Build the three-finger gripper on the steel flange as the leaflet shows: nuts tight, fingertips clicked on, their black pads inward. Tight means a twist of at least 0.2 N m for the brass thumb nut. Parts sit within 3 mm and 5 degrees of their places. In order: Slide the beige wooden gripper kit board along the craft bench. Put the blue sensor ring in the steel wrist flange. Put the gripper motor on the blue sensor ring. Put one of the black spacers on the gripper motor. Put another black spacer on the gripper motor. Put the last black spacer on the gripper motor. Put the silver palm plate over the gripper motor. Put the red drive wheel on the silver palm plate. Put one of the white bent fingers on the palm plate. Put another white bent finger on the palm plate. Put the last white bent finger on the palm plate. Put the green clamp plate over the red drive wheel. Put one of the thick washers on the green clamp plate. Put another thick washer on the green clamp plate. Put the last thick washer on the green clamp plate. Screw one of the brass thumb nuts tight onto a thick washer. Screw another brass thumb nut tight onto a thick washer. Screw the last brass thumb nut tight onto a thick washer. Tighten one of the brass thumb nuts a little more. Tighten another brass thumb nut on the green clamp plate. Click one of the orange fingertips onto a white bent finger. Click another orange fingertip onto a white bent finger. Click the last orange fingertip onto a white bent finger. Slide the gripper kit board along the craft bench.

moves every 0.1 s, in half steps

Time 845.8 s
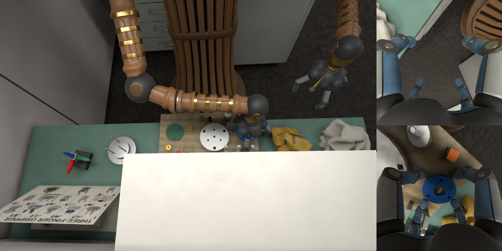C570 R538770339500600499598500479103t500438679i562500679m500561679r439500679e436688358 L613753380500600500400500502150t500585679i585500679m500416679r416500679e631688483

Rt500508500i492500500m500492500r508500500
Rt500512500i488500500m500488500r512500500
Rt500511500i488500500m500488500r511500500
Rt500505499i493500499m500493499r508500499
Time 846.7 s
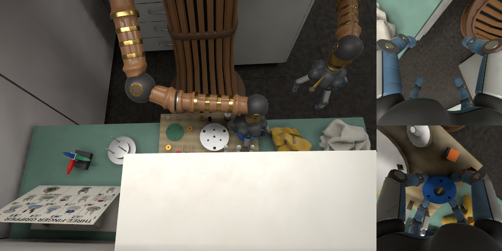C570 R538770339500600499598500479081t500450678i551500678m500550678r450500678e435688358 L613753380500600500400500502150t500585679i585500679m500416679r416500679e631688483

R498476502e501486490
R498466502
R500458502
R500454504
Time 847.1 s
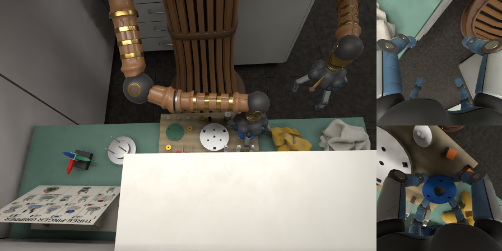C570 R538763339500600499598500479081t500450678i551500678m500550678r450500678e435686356 L613753380500600500400500502150t500585679i585500679m500416679r416500679e631688483

R498452504
R498468502
hold
hold
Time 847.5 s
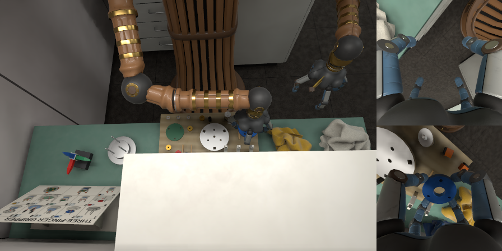C570 R538757339500600499598500479081t500450678i551500678m500550678r450500678e434684355 L613753380500600500400500502150t500585679i585500679m500416679r416500679e631688483

hold
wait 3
R496498503
hold
hold
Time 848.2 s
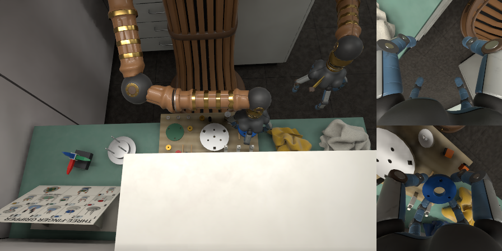C570 R538757339500600499598500479081t500450678i551500678m500550678r450500678e434684355 L613753380500600500400500502150t500585679i585500679m500416679r416500679e631688483

Ri472499490m501473490
hold
R486486500
R460468497500504500500
R436452494500506500500e442488493
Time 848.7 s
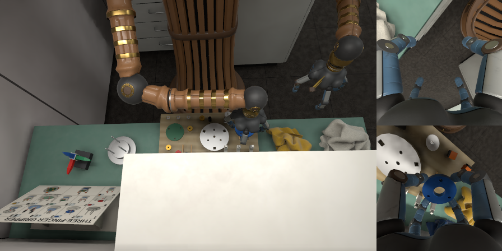C570 R532753338500600499597500477081t500450678i551500678m500550678r450500678e430684354 L613753380500600500400500502150t500585679i585500679m500416679r416500679e631688483

R420442494500506500500e428484493
R412440493500506500500e422486496
R406442492502508500500e421488502
R403450490502508502500e418490508
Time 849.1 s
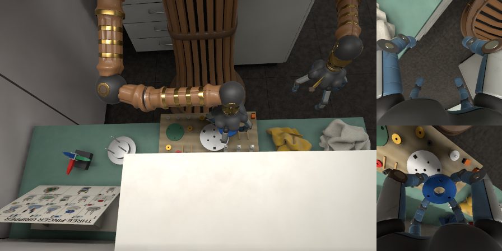C570 R513741336501600499596498472081t500450678i551500678m500550678r450500678e412681354 L613752380500600500400500502150t500585679i585500679m500416679r416500679e631688483

R401460490502506502500e418490512
R396470491502506502500e415494520
R392480490502508502500e407474517
R390490490502508502500e403458514 L498498502
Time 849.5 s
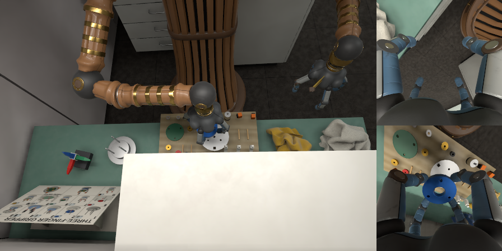C570 R490736334501600499594499467081t500450678i551500678m500550678r450500678e392679359 L613752380500600500400500502150t500585679i585500679m500416679r416500679e631688483

R391494488502506500500e406470526
R391496488502506500500e412486539
R392498490502508502500e418492546
R392498490502508502500e423490549
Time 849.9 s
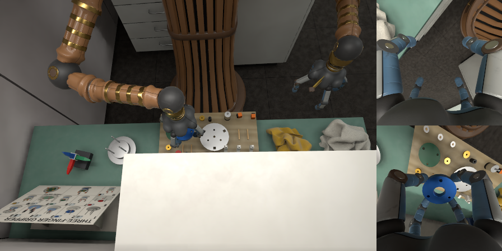C570 R467735331501600499593499462081t500450678i551500678m500550678r450500678e371675367 L613753380500600500400500502150t500585679i585500679m500416679r416500679e631688483

R392498490502506502500e425488551
R391498488500506502500e429486554
R392498490500508500500e432486556
R392498490500508500500e438484557
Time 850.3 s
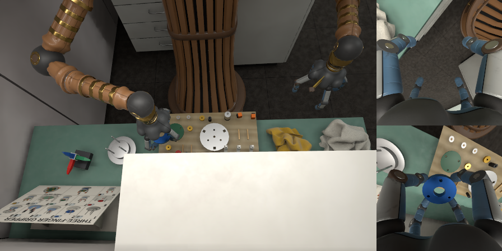C570 R443735328501600499590499457081t500450678i551500678m500550678r450500678e355672380 L613753380500600500400500502150t500585679i585500679m500416679r416500679e631688483

R392498490500506502500e442484557
R392500490502506502500e449482556
R392502490502508500500e453484557
R393504489500508500500e457484555
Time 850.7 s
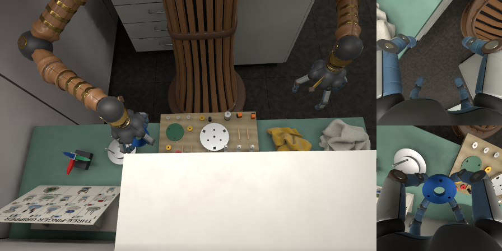C570 R419736326501600500588499453081t500450678i551500678m500550678r450500678e342669394 L613753380500600500400500502150t500585679i585500679m500416679r416500679e631688483

R393508489500508502500e463486552
R394510491500508502500e470488549
R398512491500508502500e472490547
R414512493e479492536
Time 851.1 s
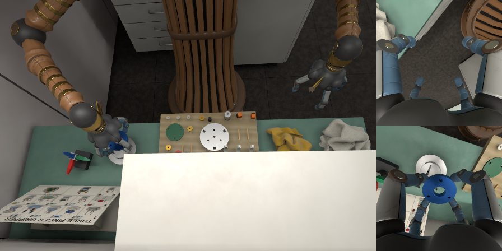C570 R396739323500600500585500448081t500450678i551500678m500550678r450500678e335666406 L613753380500600500400500502150t500585679i585500679m500416679r416500679e631688483

R436514494500504502500e487496525
R462510497e494498513
R486504500e498498504
R498498502
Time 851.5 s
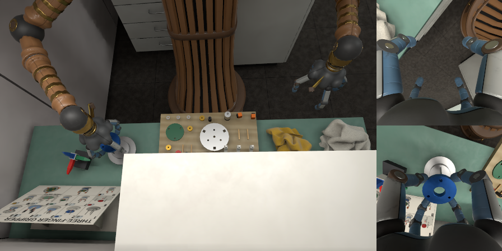C570 R389741322500600500585500447081t500450678i551500678m500550678r450500678e333666410 L613753380500600500400500502150t500585679i585500679m500416679r416500679e631688483

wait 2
Ri472498489r526499490
hold
R502498502
hold
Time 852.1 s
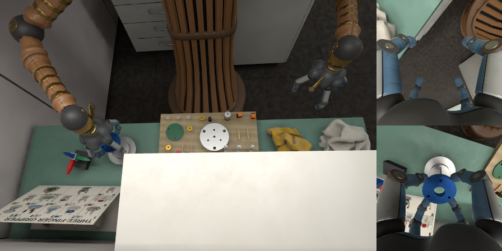C570 R389741322500600500585500447081t500449678i551499678m500550678r450499678e333665410 L613752380500600500400500502150t500585679i585500679m500416679r416500679e631688483

hold
hold
R502502500
R502506498498500498500
R502506498
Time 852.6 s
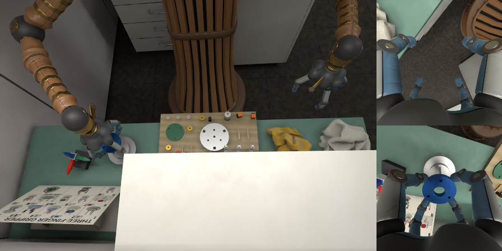C570 R390742322500600500585500447081t500449678i551499678m500550678r450499678e333666410 L613753380500600500400500502150t500585679i585500679m500416679r416500679e631688483

R500504500
R502504502
R502506502
R500508502
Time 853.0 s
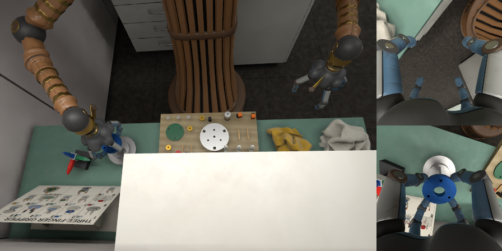C570 R390744322501600499585499447081t500449678i551499678m500550678r450499678e333667410 L613752380500600500400500502150t500585679i585500679m500416679r416500679e631688483

R500508502
R500504502
hold
hold
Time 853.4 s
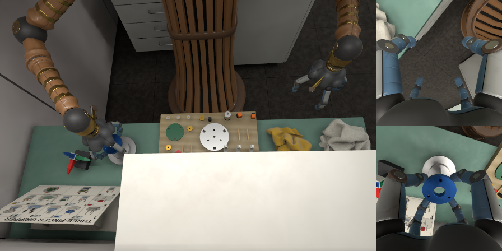C570 R390745322501600499585499447081t500449678i551499678m500550678r450499678e334668410 L613752380500600500400500502150t500585679i585500679m500416679r416500679e631688483

R500514502
R500532502
R500542502
R502544502
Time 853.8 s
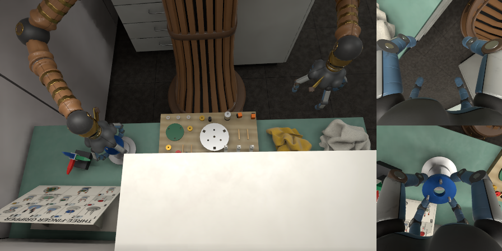C570 R390752322501600500585499447081t500449678i551499678m500550678r450499678e335671411 L613752380500600500400500502150t500585679i585500679m500416679r416500679e631688483

R502546502
R500546502e510516497
R500542502e511514495
R500536502e510514497
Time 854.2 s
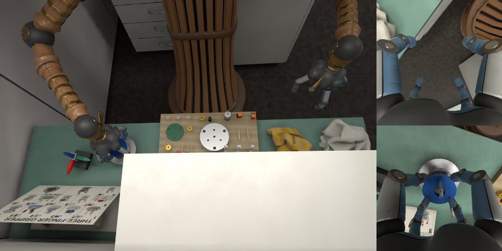C570 R390762322501600500585499447081t500449678i551499678m500550678r450499678e337675411 L613752380500600500400500502150t500585679i585500679m500416679r416500679e631688483

R502526502
R500514502
R500506502
hold
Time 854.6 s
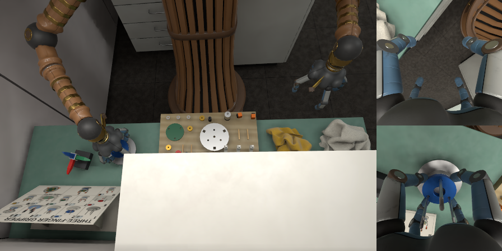C570 R390767322501600499585499447081t500449678i551499678m500550678r450499678e338677411 L613752380500600500400500502150t500585679i585500679m500416679r416500679e631688483

hold
Rt500510497i485500495m500487496r514499496
Rt500501500i500500501m500499500r501500500
Rt500499500i501500500m500501500r499500500
Rt500499500i501500500m500501500r499500500
Rt500498500i501500500m500502500r499500500
Rt500498500i502500500m500502500r498500500
Rt500493500i507500500m500507500r492500500
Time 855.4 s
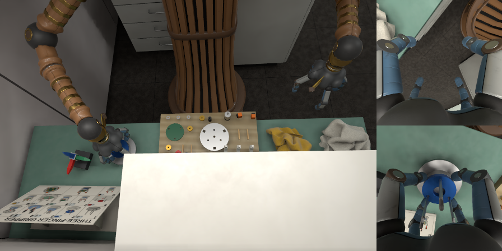C570 R390767322501600499585499447088t500446679i554499679m500553678r447499679e338677411 L613753380500600500400500502150t500585679i585500679m500416679r416500679e631688483

Rt500495500i506501500r493501500
hold
hold
R500484502
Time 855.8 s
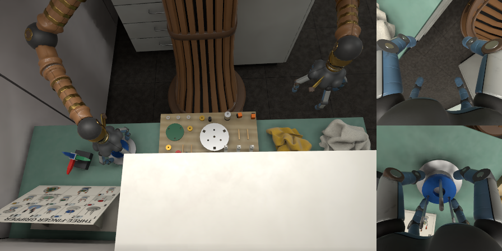C570 R390767322501600499585499447099t500441679i560500679m500559678r441500679e338677411 L613753380500600500400500502150t500585679i585500679m500416679r416500679e631688483

R500458502
R500438502
R500430502
R500460502
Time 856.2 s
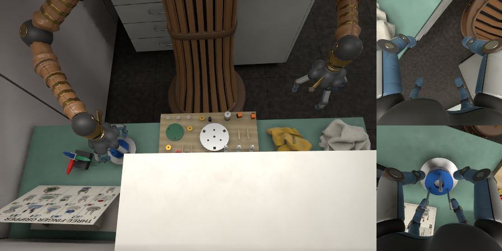C570 R390755322500600499585499447099t500441679i560500679m500559678r440500679e336672411 L613753380500600500400500502150t500585679i585500679m500416679r416500679e631688483

R500516500
R500542502
R500526502
hold
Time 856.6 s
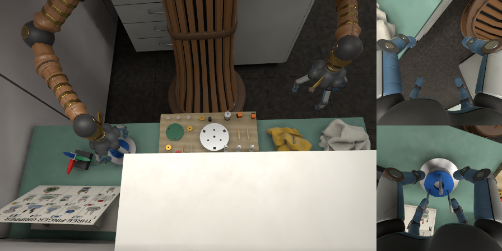C570 R390759322501600500585499447099t500441679i560500679m500559678r440500679e337674411 L613753380500600500400500502150t500585679i585500679m500416679r416500679e631688483

hold
hold
Rt500497501i505500501m500503501r495500501
Rt500485504i520500502m500515504r477500503
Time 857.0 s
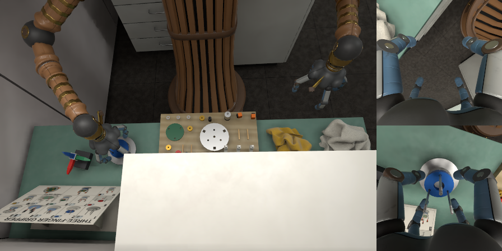C570 R390759322501600499585499447100t500440679i561500679m500560679r439500679e337674411 L613752380500600500400500502150t500585679i585500679m500416679r416500679e631688483

Rt500468504i552500498m500531504r451500500
Rt500459499i570500485m500537500r435500488
Rt500470497i560500477m500534496r447500481
Rt500483497i527500485m500521496r465500480
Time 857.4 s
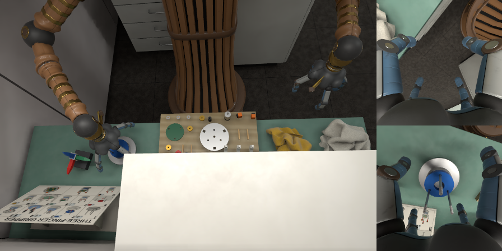C570 R390759322501600499585499447182t500397681i631500669m500599681r373500672e337674411 L613753380500600500400500502150t500585679i585500679m500416679r416500679e631688483

Rt500491498i515500489r482500487
Rr490500492
hold
Rt500501500
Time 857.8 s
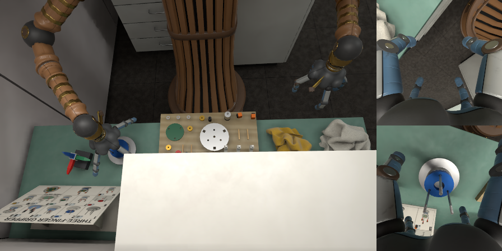C570 R390759322501600499585499447195t500388679i646500658m500609679r355500658e337674411 L613753380500600500400500502150t500585679i585500679m500416679r416500679e631688483

R515496506t500510500m500494500e501496490
R543490513500498500500t500514500m500489500
R566486520500496500500t500511500m500489500
R580484524500496500500t500508500m500489500
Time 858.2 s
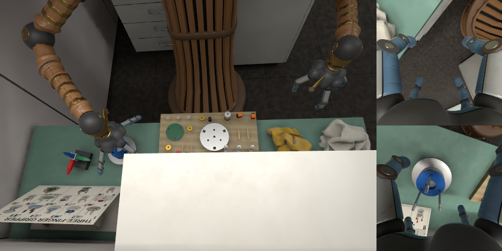C570 R398758324501600499585499448177t500402679i646500658m500598679r354500658e338675409 L613752380500600500400500502150t500585679i585500679m500416679r416500679e631688483

R585482527500496500500t500505500m500489500
R585482527500496500500t500505500m500489500
R585482527502494500500t500506500m500489500e523508463
R585484527t500507500m500489500e527508459
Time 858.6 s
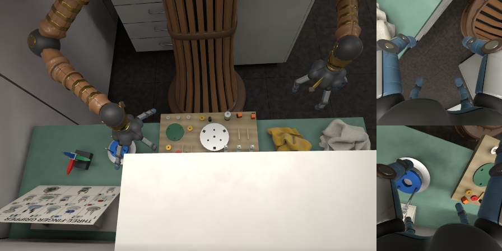C570 R417754329500600499587500451156t500410679i646500658m500585679r354500658e343678403 L613753380500600500400500502150t500585679i585500679m500416679r416500679e631688483

R585484527500496500500t500508500m500489500e531512460
R586482525500494498500t500508500m500489500
R583482527500494498500t500508500m500488500
R585484527500496500500t500508500m500488500
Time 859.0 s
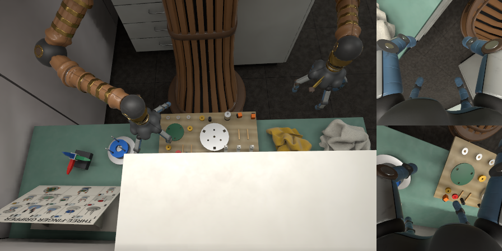C570 R436750335500600499589499454131t500420679i646500658m500571679r354500658e350681394 L613753380500600500400500502150t500585679i585500679m500416679r416500679e631688483

R585486527500496500500t500508500m500488500
R585488527500494500500t500508500m500488500
R585490527500494498500t500509500m500488500
R585492527500496498500t500511500m500487500e556514455
